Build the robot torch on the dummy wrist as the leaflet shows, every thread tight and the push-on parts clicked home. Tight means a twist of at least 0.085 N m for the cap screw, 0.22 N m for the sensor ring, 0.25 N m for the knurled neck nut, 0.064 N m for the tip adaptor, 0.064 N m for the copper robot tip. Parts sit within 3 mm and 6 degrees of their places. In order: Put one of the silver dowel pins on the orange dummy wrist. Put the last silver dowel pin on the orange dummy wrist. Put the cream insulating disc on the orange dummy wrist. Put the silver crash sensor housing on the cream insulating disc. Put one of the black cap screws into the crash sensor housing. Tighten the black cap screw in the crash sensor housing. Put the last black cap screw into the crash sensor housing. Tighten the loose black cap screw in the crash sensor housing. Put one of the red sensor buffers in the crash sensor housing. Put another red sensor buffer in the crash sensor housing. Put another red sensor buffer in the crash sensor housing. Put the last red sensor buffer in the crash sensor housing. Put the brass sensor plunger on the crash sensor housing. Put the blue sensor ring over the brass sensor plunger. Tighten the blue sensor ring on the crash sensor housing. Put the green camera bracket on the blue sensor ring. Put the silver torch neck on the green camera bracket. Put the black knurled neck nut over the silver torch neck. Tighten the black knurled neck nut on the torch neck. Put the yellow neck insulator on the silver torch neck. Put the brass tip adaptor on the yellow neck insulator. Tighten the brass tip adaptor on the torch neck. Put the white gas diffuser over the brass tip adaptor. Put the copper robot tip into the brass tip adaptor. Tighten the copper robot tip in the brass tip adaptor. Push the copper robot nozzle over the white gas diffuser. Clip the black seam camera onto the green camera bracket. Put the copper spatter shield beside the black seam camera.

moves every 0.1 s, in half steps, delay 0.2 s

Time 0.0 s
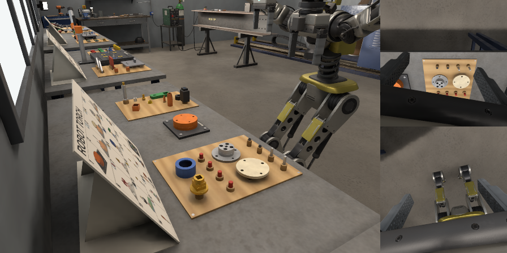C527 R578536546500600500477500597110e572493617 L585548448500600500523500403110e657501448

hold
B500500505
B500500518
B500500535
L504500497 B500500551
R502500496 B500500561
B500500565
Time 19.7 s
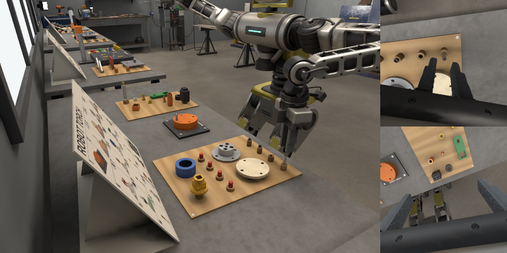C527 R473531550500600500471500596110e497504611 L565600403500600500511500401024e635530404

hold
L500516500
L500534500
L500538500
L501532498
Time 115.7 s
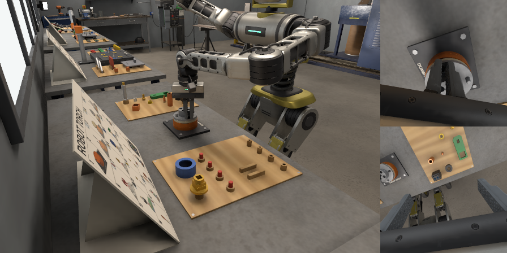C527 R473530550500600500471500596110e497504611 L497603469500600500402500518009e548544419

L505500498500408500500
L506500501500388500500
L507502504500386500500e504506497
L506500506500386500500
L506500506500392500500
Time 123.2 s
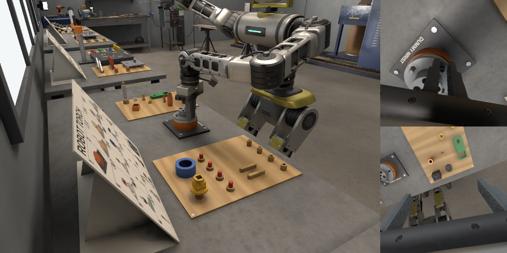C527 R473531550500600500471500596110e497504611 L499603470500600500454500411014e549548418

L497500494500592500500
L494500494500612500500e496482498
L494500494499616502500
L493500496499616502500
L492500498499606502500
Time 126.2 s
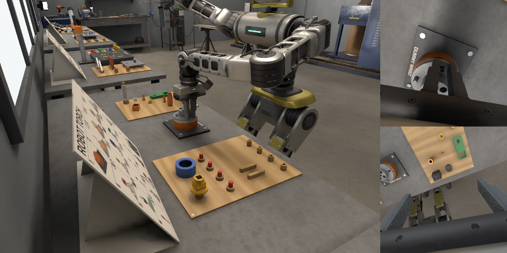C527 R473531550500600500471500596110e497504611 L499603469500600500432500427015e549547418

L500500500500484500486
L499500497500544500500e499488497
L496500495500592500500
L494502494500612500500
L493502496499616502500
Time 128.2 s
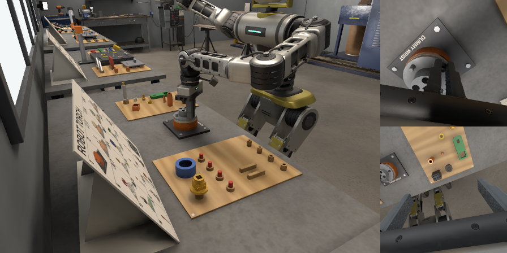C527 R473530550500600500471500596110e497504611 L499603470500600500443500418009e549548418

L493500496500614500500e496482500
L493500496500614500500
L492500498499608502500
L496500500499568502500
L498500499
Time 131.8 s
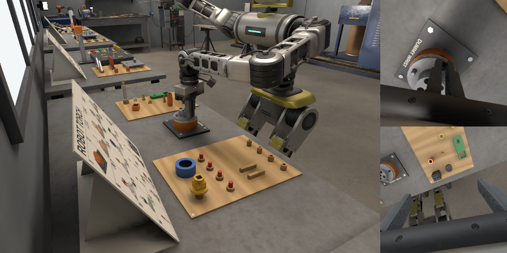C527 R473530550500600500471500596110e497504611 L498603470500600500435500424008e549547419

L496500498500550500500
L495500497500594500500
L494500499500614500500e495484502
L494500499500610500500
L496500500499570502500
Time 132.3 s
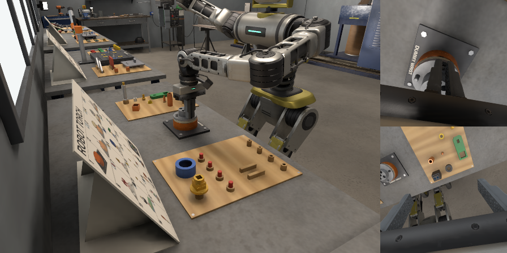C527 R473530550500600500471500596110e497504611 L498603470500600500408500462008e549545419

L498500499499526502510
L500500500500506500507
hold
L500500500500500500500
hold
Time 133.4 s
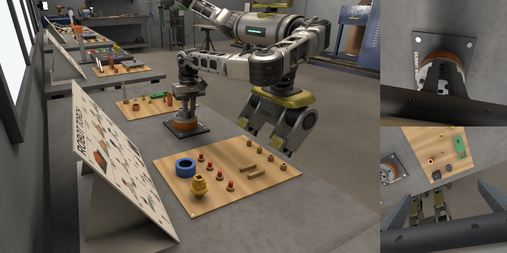C527 R473530550500600500471500596110e497504611 L498603470500600500415500447015e549546419

L502500501501476498485
hold
hold
hold
L498500499499508502500
L496500498499550502500
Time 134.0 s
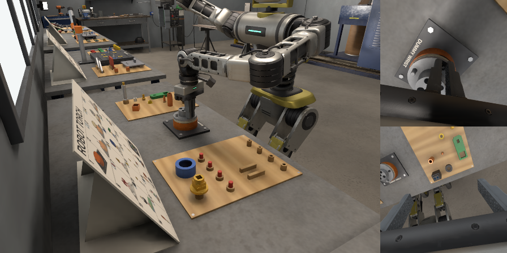C527 R473531550500600500471500596110e497504611 L498603470501600500435501424008e549547419

L495500497500596500500
L495500497500614500500
L495500497499608502500e499486497
L497500496499568502500
L499500497500526500510
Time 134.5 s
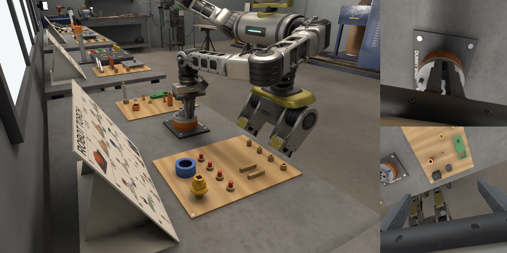C527 R473531550500600500471500596110e497504611 L497603470500600500402500483008e548545419

L499500497498506499507
hold
hold
hold
hold
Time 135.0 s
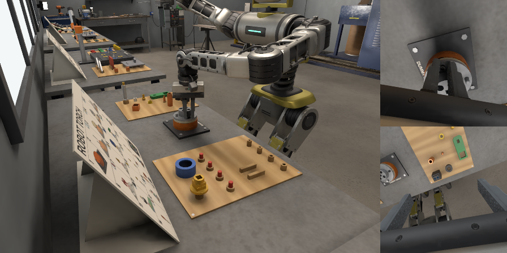C527 R473530550500600500471500596110e497504611 L497603469500600499400500503015e548544419

hold
L500482500
L500466496502500501511
L505468471502502501500
L511480440500506500500
L514494412500510500500
L516506397500512500500
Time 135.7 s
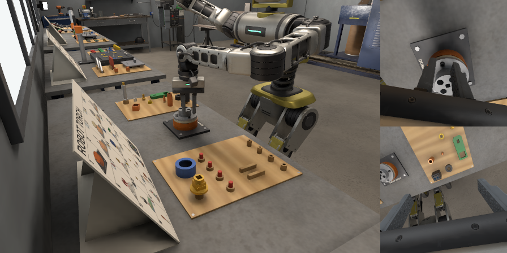C527 R473531550500600500471500596110e497504611 L498597465500600500400500505026e552541415

L517512391498512499500
L516512388498512499500e557492463
L517512391500512500500
L516510392500512500500
L514514405498512499500
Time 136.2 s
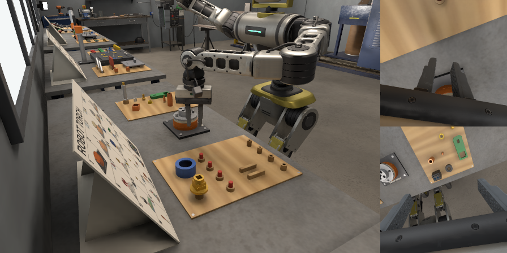C527 R473531550500600500471500596110e497504611 L503599436500600500401500516026e569540403

L512518424500510500500
L508526456
L502530485
L498520499
hold
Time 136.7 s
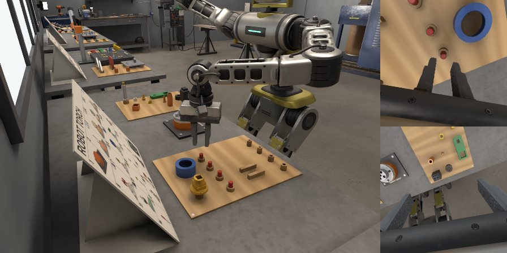C527 R473530550500600500471500596110e497504611 L506604417500600500403500524026e576542400

hold
L502512501
L502526501
L500530500
L500526500
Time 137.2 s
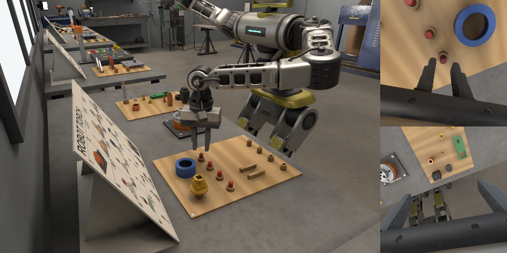C527 R473530550500600500471500596110e497504611 L506607417500600500403500523026e576544401

L502516501
hold
hold
L500500500498500499474
hold
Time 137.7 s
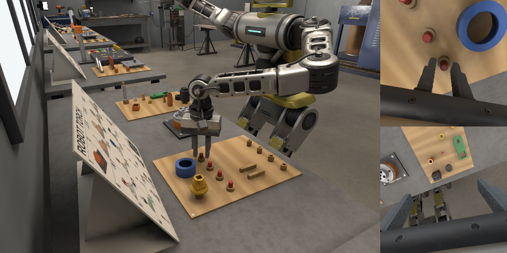C527 R473530550500600500471500596110e497504611 L506612417500600500403500523026e575545401

hold
hold
hold
hold
L498480499
L498462504e502480496
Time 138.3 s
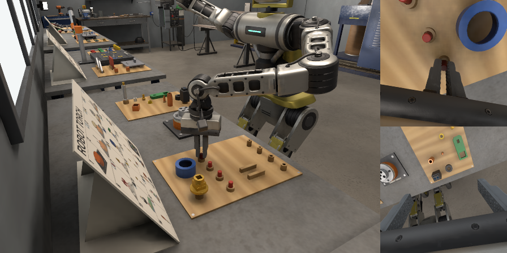C527 R473531550500600500471500596110e497504611 L506612417500600499403501523010e575545401

L494454527500502500500e491476500
L488456555
L478462581500504500500
L474466600
L473470606500504500500
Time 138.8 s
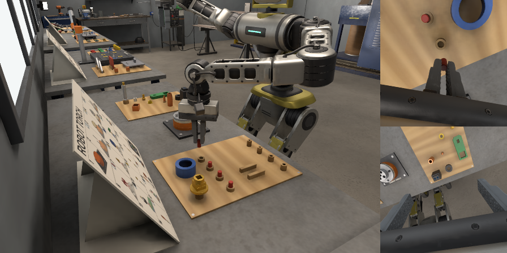C527 R473531550500600500471500596110e497504611 L503601428500600499403500525010e570541403

L473472606500506500500e436486538
L472472608
L473472606503504499500
L473472606503504499500
L475472603502504501500
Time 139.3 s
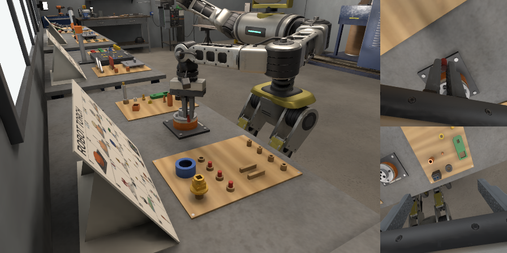C527 R473531550500600500471500596110e497504611 L495593457500600499404501529011e552538414

L477478595499504502500
L482488579500504500500
L487508548
L494524519
L498520504
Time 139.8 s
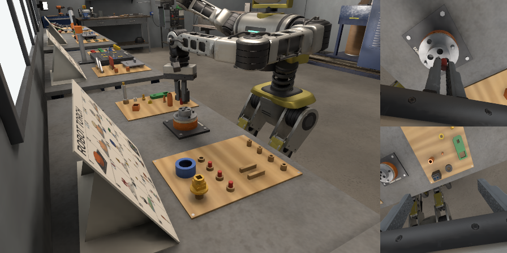C527 R473531550500600500471500596110e497504611 L490589480501600499405501532011e540538428

hold
hold
hold
L500504500
L500508500
L500512500
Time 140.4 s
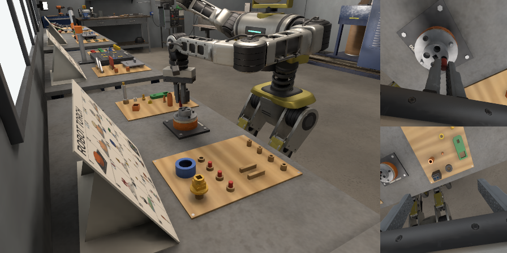C527 R473530550500600500471500596110e497504611 L489592480500600500405500532011e539539428

L500512500
L500512500
L500512500
L500510500
L500510500e500498500
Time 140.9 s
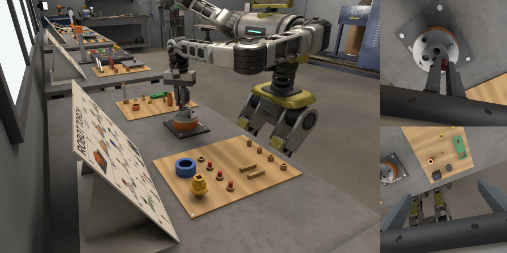C527 R473531550500600500471500596110e497504611 L489595480500600500405500532011e540541429

L500510500
L500506500
hold
hold
L500500500500500500510
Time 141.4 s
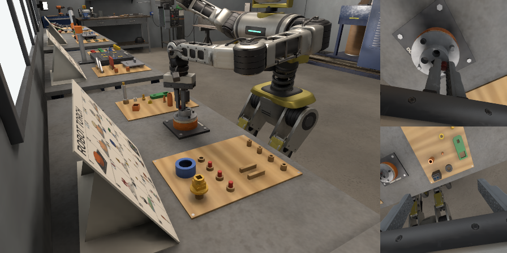C527 R473531550500600500471500596110e497504611 L489597480500600500405500532011e540541429

L500500500500500500507
hold
hold
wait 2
L500478500
L502458492500500500509
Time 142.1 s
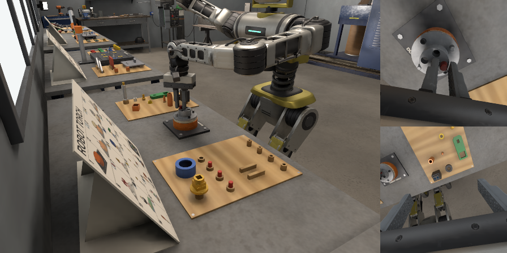C527 R473531550500600500471500596110e497504611 L489597480500600500405500532018e540541429

L512464458500502500500
L523486421
L529502393500504500500
L534512381500504500500e573498426
L535518378500504500500
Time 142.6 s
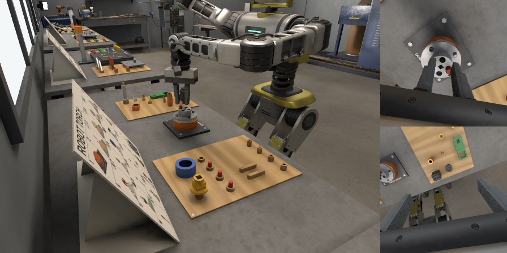C527 R473531550500600500471500596110e497504611 L493591468500600500406500533027e548538418

L535518378500504500500
L535516378500504500500
L535516378498504499500
L535516378498504499500
L534518380500504500500e565498474
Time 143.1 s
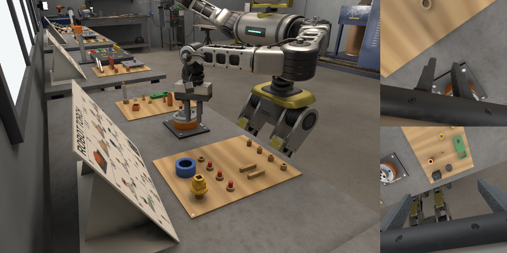C527 R473530550500600500471500596110e497504611 L503595435500600500407500537027e570539402

L530522391e554498482
L525526409498502499500e541504488
L516534447498502499500e519506495
L506538481e507512499
L500524496e502510501
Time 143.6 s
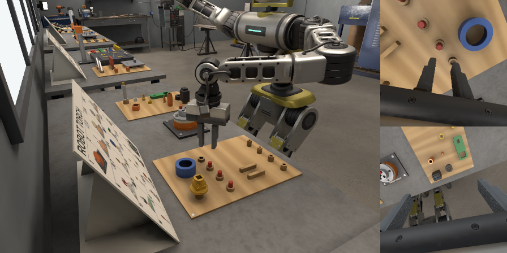C527 R473531550500600500471500596110e497504611 L511601406500600500408500540027e583540398

Le497502501
hold
hold
L499514502
L499526502
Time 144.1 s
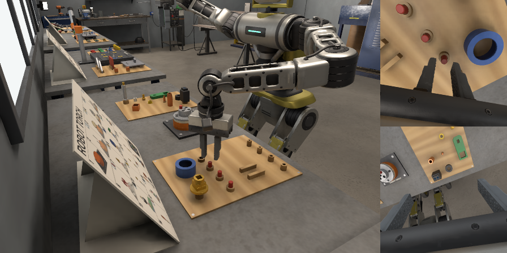C527 R473530550500600500471500596110e497504611 L512606405500600500408500540027e583541398

L499530502
L499524502
L499514502
L502506501
hold
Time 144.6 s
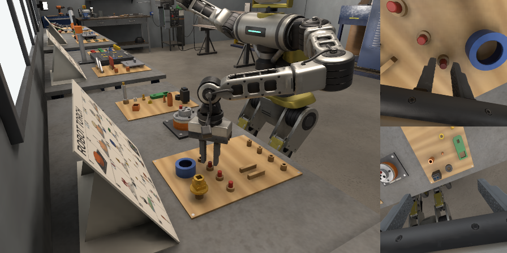C527 R473531550500600500471500596110e497504611 L511612406500600500408500540027e582544399

hold
L500500500500500500474
hold
hold
hold
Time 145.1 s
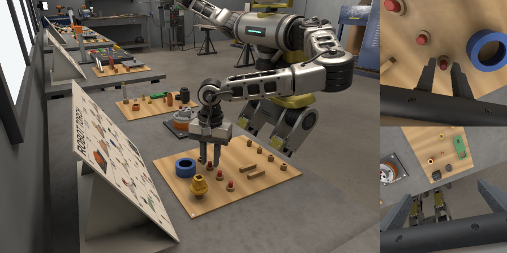C527 R473531550500600500471500596110e497504611 L512612406500600500408500540011e582544399

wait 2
L498478499
L498458504
L492452535
L487458568500498500500
L481466597500496500500
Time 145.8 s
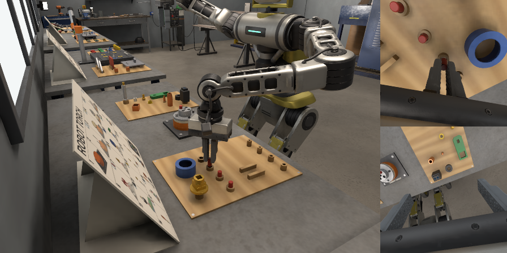C527 R473530550500600500471500596110e497504611 L511606407500600500408500540010e582541398

L479472612e453490515
L479474616502496501500
L477474615
L476476617501496498500
L478476618501496498500
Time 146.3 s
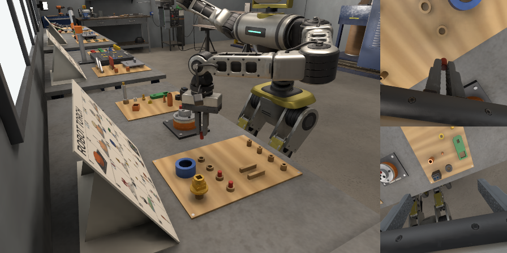C527 R473531550500600500471500596110e497504611 L506597435499600500407499537010e569540403

L479474616500496500500
L478474614502496501500e428484556
L479478605502496501500e433484559
L482484591
L489500560
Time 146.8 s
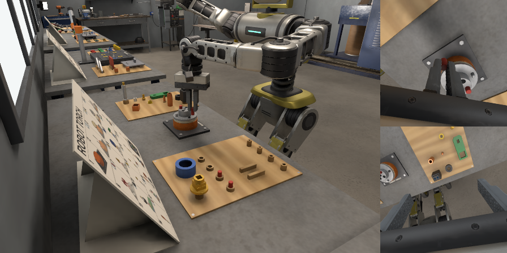C527 R473530550500600500471500596110e497504611 L499590467500600500406500534010e549537417

L495516529500498500500
L499516511
hold
hold
hold
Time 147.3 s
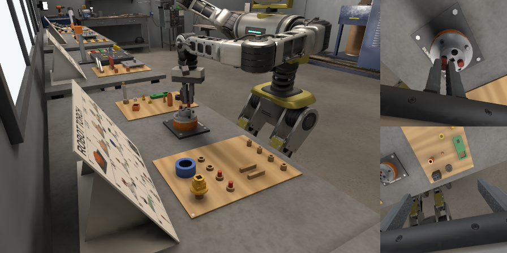C527 R473530550500600500471500596110e497504611 L497591478500600499405500532010e544538423

L500504500
L501508498
L499510497
L498510499
L500512500
L502512501
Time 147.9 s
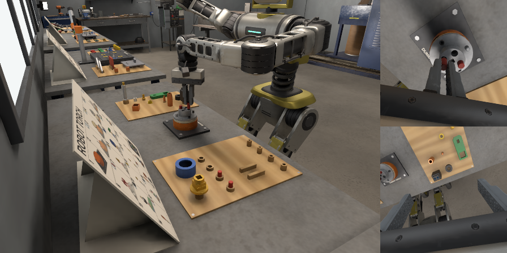C527 R473530550500600500471500596110e497504611 L497593478500600500405500532010e544539423

L500514500
L500514500
L500512500
L500508500
hold
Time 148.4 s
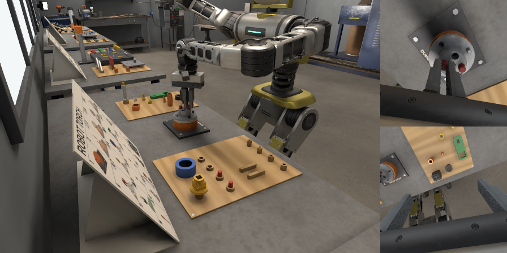C527 R473531550500600500471500596110e497504611 L497596478500600499405500532010e544541423

hold
L500500500501500498510
L500500500501500498507
hold
L500500500
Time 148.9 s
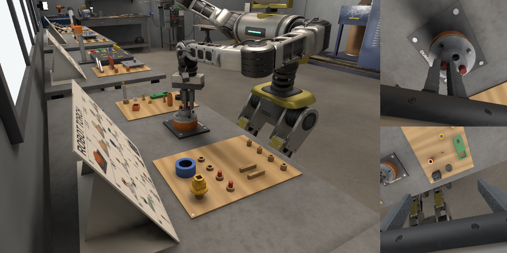C527 R473531550500600500471500596110e497504611 L497597478500600500405501532020e544541423

hold
hold
L500480500
L501460494500500500509
L509464464500502500500
L516482429
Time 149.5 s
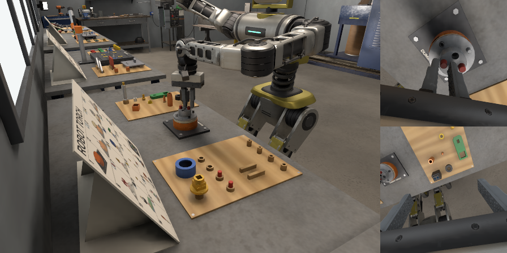C527 R473531550500600500471500596110e497504611 L497593477500600500405500532022e544539422

L523498401500502500500
L528508387500504500500e574498436
L528514383500504500500e578500442
L528516383500504500500e578500449
L528516383500504500500e576500457
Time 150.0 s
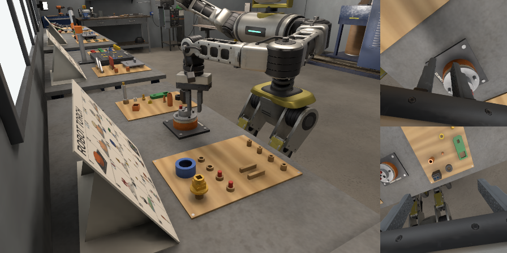C527 R473530550500600500471500596110e497504611 L504592451500600500406500535026e561538407

L528514383e571498466
L528512383498502499500
L528514383498504499500
L526514382500504500500
L527516385499504502500
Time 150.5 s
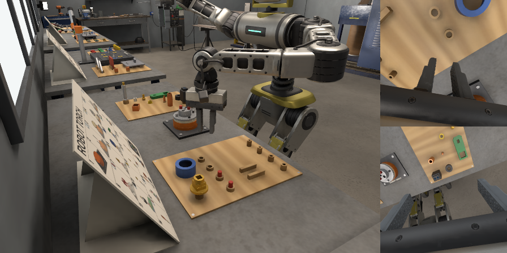C527 R473530550500600500471500596110e497504611 L512596419500600500408500538026e581539398

L525520397
L520528418498502499500
L511534451
L504534484
L500522500
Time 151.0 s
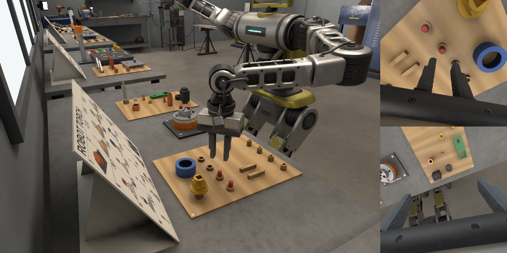C527 R473531550500600500471500596110e497504611 L518603395500600500408500540026e589540397

hold
hold
L500500500
L500502500
L500514500
L500526500
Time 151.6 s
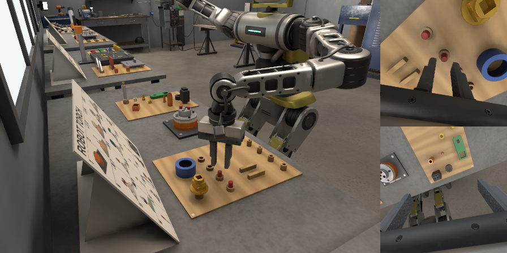C527 R473531550500600500471500596110e497504611 L518606395500600500408500540026e589541397

L499530502e497502501
L499524502
L500512500
hold
hold
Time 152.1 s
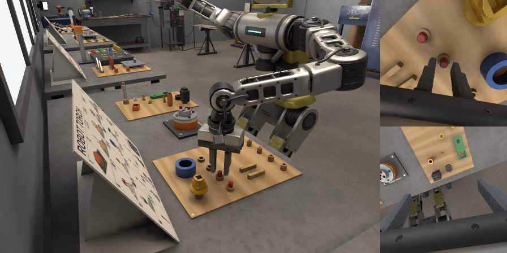C527 R473530550500600500471500596110e497504611 L518612395500600500408500540026e588543397

L500500500500500500474
hold
hold
hold
hold
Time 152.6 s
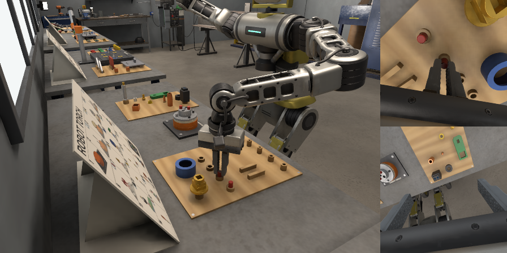C527 R473530550500600500471500596110e497504611 L518612395500600500408500540010e588543397

hold
L500480500
L497462505
L492454530
L485458560500498500500
L477466588
L474472605500498500500
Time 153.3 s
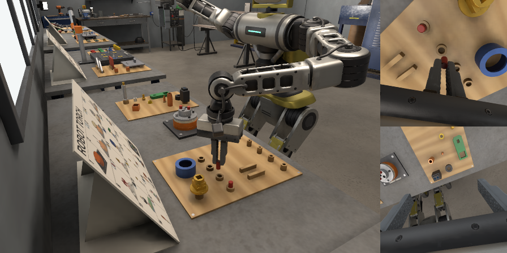C527 R473530550500600500471500596110e497504611 L516603401500600500408500540010e588540397

L473474611502498501500
L473476611502496501500e446492516
L472476613501496498500
L472474613
L473476611502498501500
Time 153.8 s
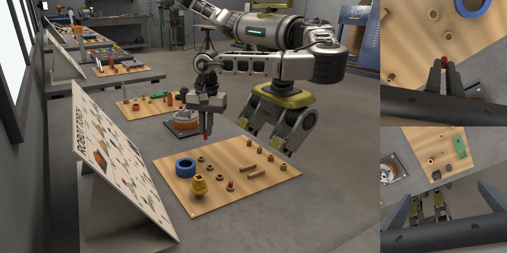C527 R473531550500600500471500596110e497504611 L508596431500600500407500537010e574539401

L471476610502496501500
L471476610
L473476611500498500500e427484553
L473476611500496500500
L472478608
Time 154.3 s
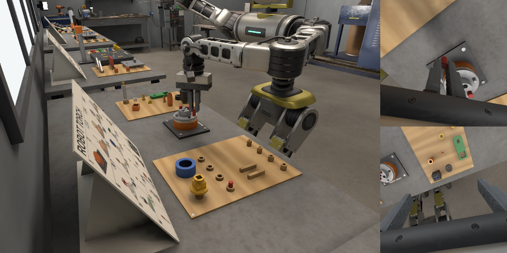C527 R473530550500600500471500596110e497504611 L500589462500600500406500535010e553537413

L476492594502498501500
L483508573502498501500
L491524541
L498532512
L500522500
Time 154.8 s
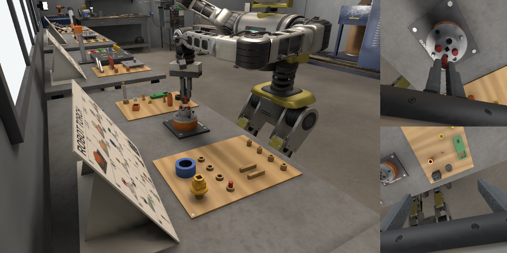C527 R473531550500600500471500596110e497504611 L495589484500600500405500533010e540537427

hold
hold
L500500500
L500504500
L500508500
L500512500
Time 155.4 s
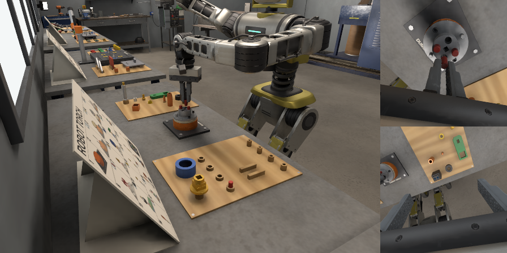C527 R473530550500600500471500596110e497504611 L495592484500600500405500533010e540539427

L500512500
L500510500
L500510500
L500512500
L500512500
